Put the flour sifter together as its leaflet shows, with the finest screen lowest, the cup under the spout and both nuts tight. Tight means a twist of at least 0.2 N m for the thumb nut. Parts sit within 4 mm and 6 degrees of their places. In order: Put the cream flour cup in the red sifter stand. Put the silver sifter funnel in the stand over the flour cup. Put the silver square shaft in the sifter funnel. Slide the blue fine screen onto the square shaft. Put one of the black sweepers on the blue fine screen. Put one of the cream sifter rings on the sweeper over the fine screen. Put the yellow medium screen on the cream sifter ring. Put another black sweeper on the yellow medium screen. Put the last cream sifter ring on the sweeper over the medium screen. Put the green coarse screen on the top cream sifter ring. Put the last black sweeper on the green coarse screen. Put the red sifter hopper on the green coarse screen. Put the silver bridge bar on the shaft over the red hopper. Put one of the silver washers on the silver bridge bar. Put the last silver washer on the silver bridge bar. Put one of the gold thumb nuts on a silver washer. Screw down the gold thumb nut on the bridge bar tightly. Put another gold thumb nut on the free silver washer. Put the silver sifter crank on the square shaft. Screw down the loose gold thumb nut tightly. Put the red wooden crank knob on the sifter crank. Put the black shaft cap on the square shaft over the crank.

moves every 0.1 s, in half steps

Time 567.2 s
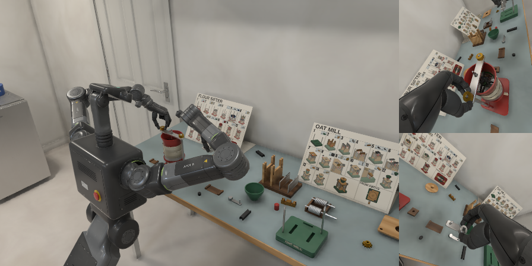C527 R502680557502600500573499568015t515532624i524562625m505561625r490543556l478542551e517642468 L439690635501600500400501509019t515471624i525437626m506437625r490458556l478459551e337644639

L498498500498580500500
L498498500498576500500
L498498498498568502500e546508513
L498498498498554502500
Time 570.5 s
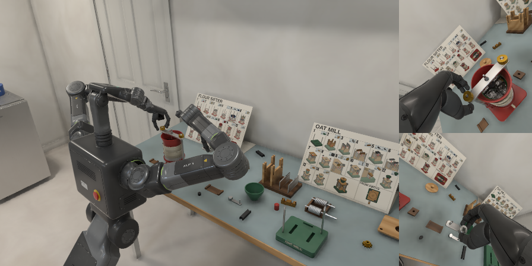C527 R502680557502600500573499568015t515532624i524562625m505561625r490543556l478542551e517641468 L439690634501600500419501441033t515478625i524429626m507429626r490460566l479461559e339636636

L502498500500402500500
L502498500500402500500e589436478
L500498498500402502500
L498498498500400502500
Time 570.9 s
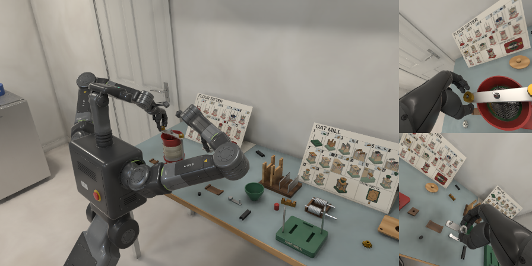C527 R502680557502600500573499568015t515532624i524562625m505561625r490543556l478542551e517642468 L439690634502600500476501403033t515478625i524429626m507429626r490460566l479461559e356624633

L500498498500402502500e602458468
L500500500500402502500
L498500500500400502500e592478466
L498500498500400502500e584484467
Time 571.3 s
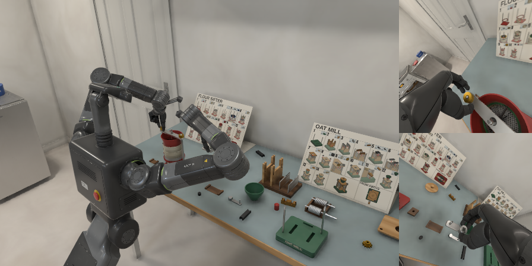C527 R502680557502600500573499568015t515532624i524562625m505561625r490543556l478542551e517641468 L440690635501600501546501411033t515478625i524429626m507429626r490460566l479461559e376618627

L500498498500408502500
L500498498500422500500
L498500500500436500500
L496498499500452500500
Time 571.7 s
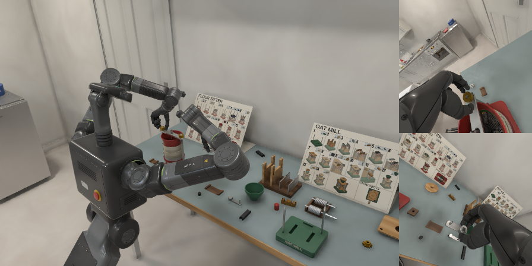C527 R502680557502600500573499568015t515532624i524562625m505561625r490543556l478542551e517641468 L440690634500600502585501448033t515478625i524429626m507429626r490460566l479461559e388618624

L496498499500468500500
hold
L496498499500496500500
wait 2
Lt500497500i500502500m500502500
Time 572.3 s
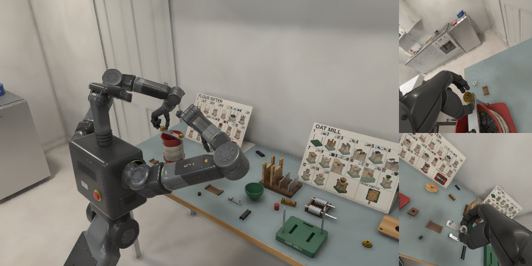C527 R502680557501600500573499568015t515532624i524562625m505561625r490543556l478542551e517641468 L440690634499600501590501457033t515478625i524429626m507429626r490460566l479461559e390619623

Lt500494500i500506500m500505500
Lm500505500
Lt500495500i500506500m500506500
Lt500500499i500506500m500506500
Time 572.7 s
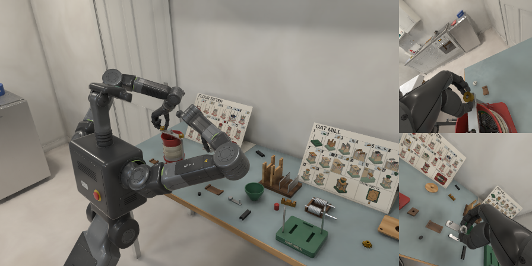C527 R502680557501600500573499568015t515532624i524562625m505561625r490543556l478542551e517641468 L440690634499600501590501456023t515473625i524436626m507435626r490460566l479461559e390619623

Li500506500m500506500
Lt500497499i500502499m500501499
L498498500500508500500t501491499i499502499m500501499r500500499e497494495
L500498500500520500500t501486497i499504498m500503498r500500497l500500498
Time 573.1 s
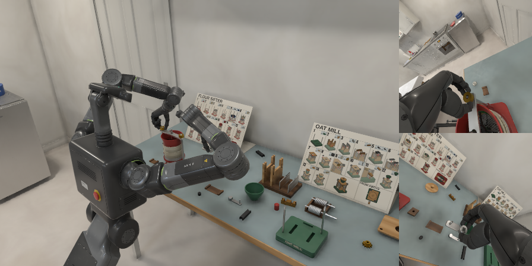C527 R502680557501600500573499568015t515532624i524562625m505561625r490543556l478542551e517641468 L440690634499600501588501453021t515473624i524437626m507437625r490460565l479461559e389619623

L498498500500534500500t501486497i499506498m499505498
L496498499500548500500r500500497l501500497
L496498501500562500500i499507498m500506498r500500497
L496498501500574500500r500500497l501499497e452490509
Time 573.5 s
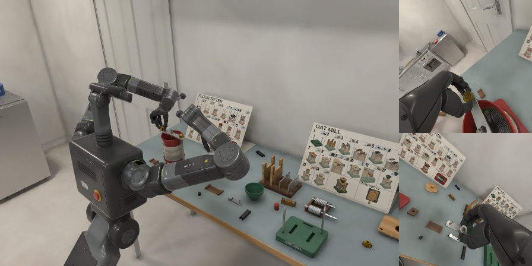C527 R502680557501600500573499568015t515532624i524562625m505561625r490543556l478542551e517641468 L440690634499600501564501424019t515472624i524437625m506437625r490460562l480461556e384618624

L496498501500578498500m500505498r500500497
L496498499500580498500
L496498501500580500500r500499497l500500498
L498498502500582500500e426514523
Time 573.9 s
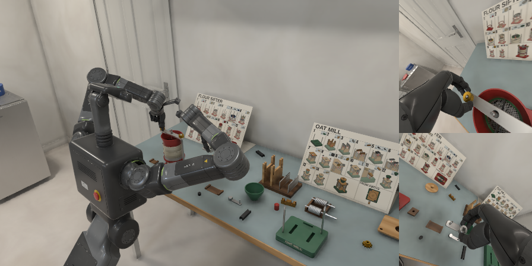C527 R502680557501600500573499568015t515532624i524562625m505561625r490543556l478542551e517642468 L440690634500600501512501401019t515472624i524437625m506437625r491460559l479460553e371618628

L498498500500580500500
L496498499500582500500r499499498l500499498
L496498499500582500500e415542525
L498498500500582500500
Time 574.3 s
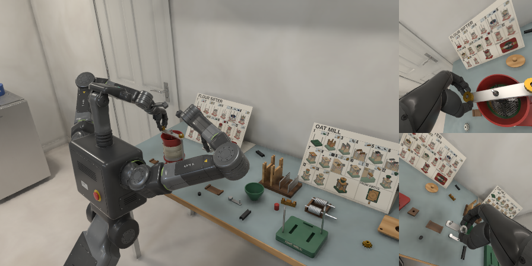C527 R502680557501600500573499568015t515532624i524562625m505561625r490543556l478542551e517642468 L439690634501600501454501411019t515471624i524437626m506437625r490459556l479459551e355624632

L498498500500580500500t500488497r500498499l500499499
L496498499498580500500e428554517
L496498499498582500500
L498498500498580500500
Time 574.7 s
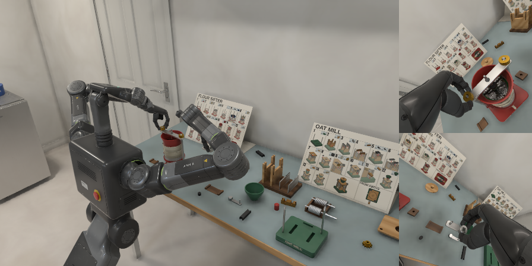C527 R502680557502600500573499568015t515532624i524562625m505561625r490543556l478542551e517641468 L439690635501600500413501451019t515471624i524436626m506437625r490457556l478458551e340635636

L498498500498580500500
L498498500498582500500
L498498500498582500500e498532512
L498498500498580500500
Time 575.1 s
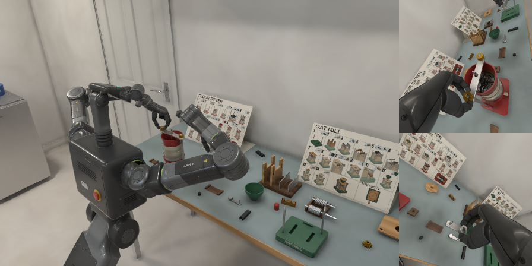C527 R502680557502600500573499568015t515532624i524562625m505561625r490543556l478542551e517641468 L439690635500600500400501507019t515471624i524436626m506437625r490457556l478458551e337644638

L498498500498580500500
L498498500498582500500
L498498500498574500500e546510513
L498498498498562500500t499490497i498509497m500506498
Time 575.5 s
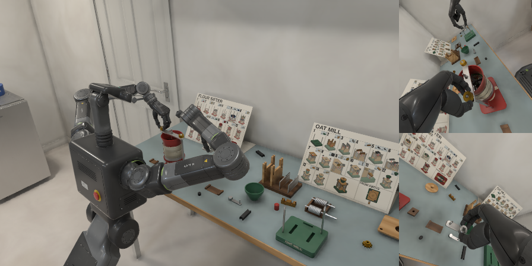C527 R502680557502600500573499568015t515532624i524562625m505561625r490543556l478542551e517642468 L440690635501600499418501558019t515470624i524436626m506437625r490457556l478458551e344648642

L498498498500548502500
L498498498500536502500
L498498500498520502500
hold
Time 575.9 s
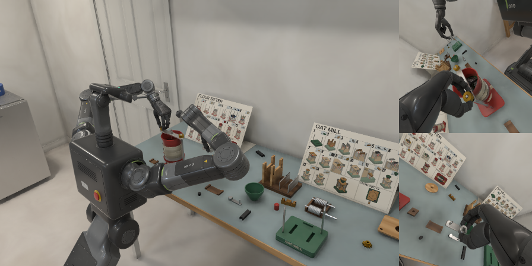C527 R502680557502600500573499568015t515532624i524562625m505561625r490543556l478542551e517642468 L440690635500600499433501574019t515471624i524436625m506437625r490457556l478458551e350649643

hold
L498498500500500500500t500491498i499507498m500505498
Rt501512497m501495498 Lt500496499i500503499m500502499
Lt500501500i500499500m500499500
Lt500501500m500499500
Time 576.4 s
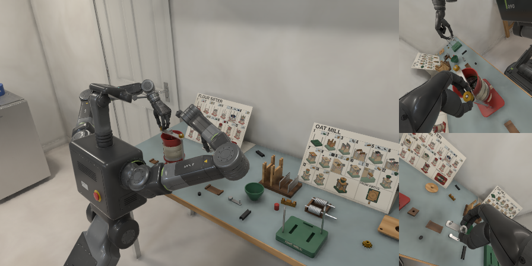C527 R502680557502600500573499568015t515532624i524562625m506561625r490543556l478542551e517642468 L440690635501600499433501574021t515471624i524435626m506436625r490457556l478458551e350649643

Lt500502500i499498500m500498500
L498498498t500502500i500498500m500498500
Lt500505500i500496500m500495500
Li500495500m500494500r500501502l500501501
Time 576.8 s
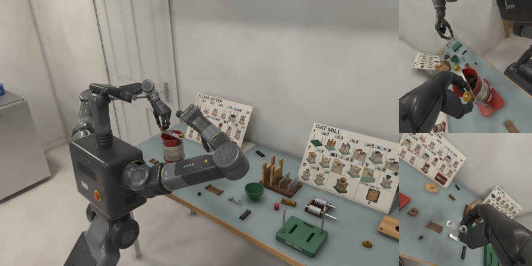C527 R502680557502600500573499568015t515532624i524562625m506562625r490543556l478542551e517642468 L440690635500600499433501574028t515475624i524432626m506432626r490457556l478458551e350649643

Li500497500m500496500r500502506l500502505
Lr500502505l500501504
Lr500503505l501501506
L498498498500490500500r500501505
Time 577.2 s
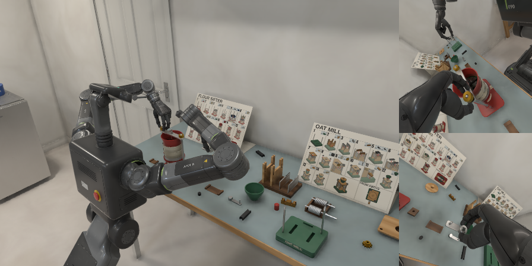C527 R502680557502600500573499568015t515532624i524562625m506562625r490543556l478542551e517642468 L440690635500600498432501574033t515477624i524429626m506429626r490460562l479460556e350649643

L498498498500476500500l501501504
L498498500500458500500r500499503l500500502e465490492
L498498500502444500500
L498496498502428500500
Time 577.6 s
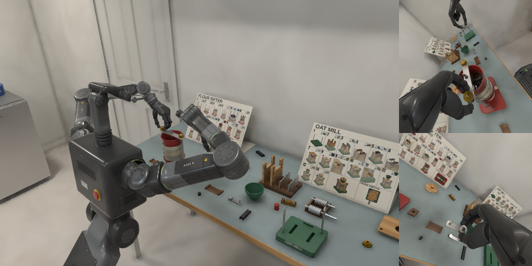C527 R502680557502600500573499568015t515532624i524562625m506562625r490543556l478542551e517641468 L439690635500600499412500547033t515477624i524429626m506429626r490460566l479461559e344647642

L496498497500416500500
L498496498500412498500e461474480
L500498498500412498500
L501498496500412500500
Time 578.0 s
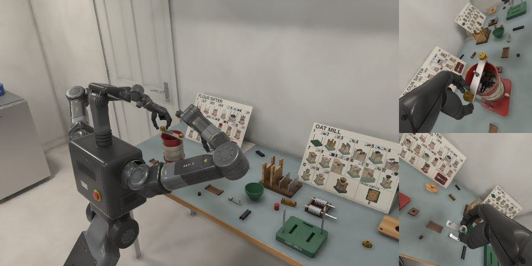C527 R502680557502600500573499568015t515532624i524562625m506562625r490543556l478542551e517641468 L439690635501600500401501487033t515477624i524429626m506429626r490460566l479461559e337643638

L500496498500412500500
L500498498500410500500
L500498498500406500500
L500498498500402500500
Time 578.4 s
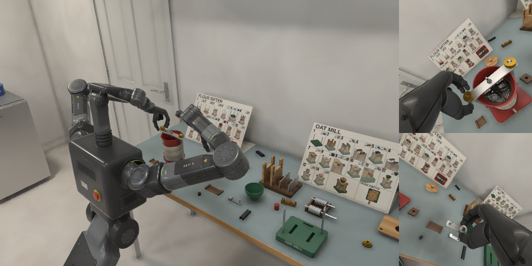C527 R502680557502600500573499568015t515532624i524562625m506562625r490543556l478542551e517641468 L439690635501600500430501429033t515477624i524429626m506429626r490460566l479461559e342633636

Rt502512496 L500498500500402500500
L500498500502402500500
L500498500502402502500
L500498498500402502500e602458468
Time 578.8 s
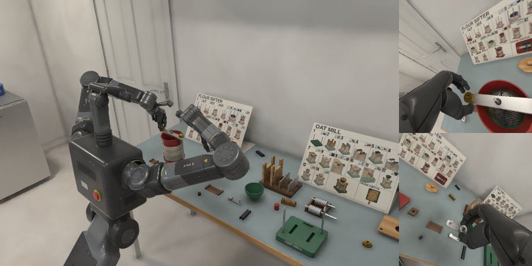C527 R502680557502600500573499568015t516532624i524563625m506562625r490543556l478542551e517641468 L439690635501600501492501400033t515477624i524429626m506429626r490460566l479461559e361623632

L500500498500400502500
L500500498500402502500e593474464
L498500498500402500500
L498496498500406500500e571494473
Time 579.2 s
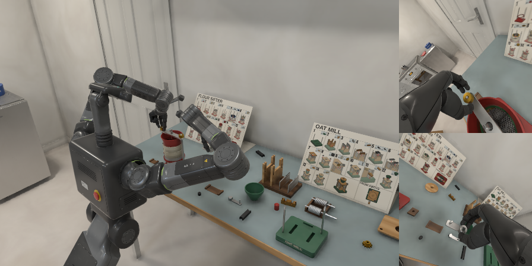C527 R502680557502600500573499568015t516532624i524563625m506562625r490543556l478542551e517641468 L440690635500600502559501419033t515477624i524429626m506429626r490460566l479461559e379617626

L498498498498418500500
L498498500498434500500
L498500500500450500500
L496500499500466502500
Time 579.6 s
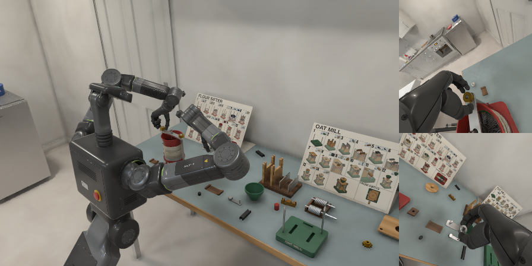C527 R502680557502600500573499568015t516532624i524563625m506562625r490543556l478542551e517641468 L440690634500600502588501452033t515477624i524429626m506429626r490460566l479461559e388619624

L496498499500482500500
hold
L498498500
hold
Lt500499500i500502500m500502500
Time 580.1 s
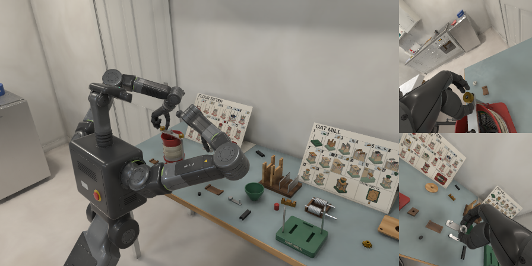C527 R502680557502600500573499568015t516532624i524563625m506562625r490543556l478542551e517641468 L440690635499600501590501457033t515477624i524429626m506429626r490460566l479461559e390620624

Lt500495500i500506500m500505500
Lm500505500
Lt500496500i500506500m500506500
Lt500496500i500506500m500506500
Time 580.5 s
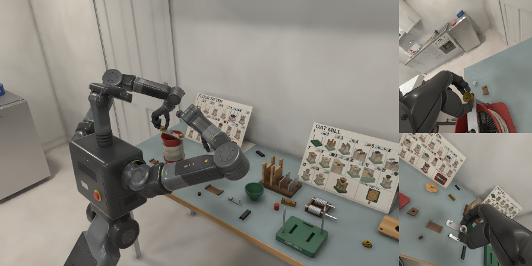C527 R502680557501600500573499568015t516532624i524563625m506562625r490543556l478542551e517641468 L440690635499600501590501457023t515473624i524436626m506435626r490460566l479461559e390620624

Lt500501500i500506500m500506500
Lt501498499i499502499m500501499
Lt501493498i499503498m500502498r500500499l500500499
Lt501487497i499504498m500503498r500500497l500500497
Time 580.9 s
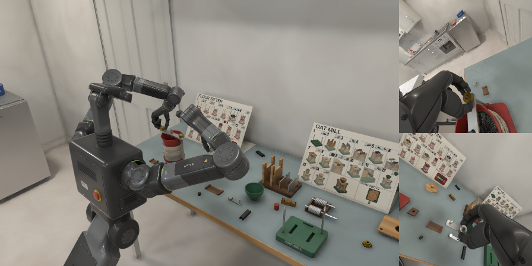C527 R502680557502600500573499568015t516532624i524563625m506562625r490543556l478542551e517641468 L440690635499600501590501457021t515473624i524437625m506436625r490460565l479461559e389620624

L498498500500508500500i499505498m500505498l501500497
L496498499500520500500i499506498r500500497
L496498499500534500500r500500497l501499498
L496498499500546500500l500500498e478488501
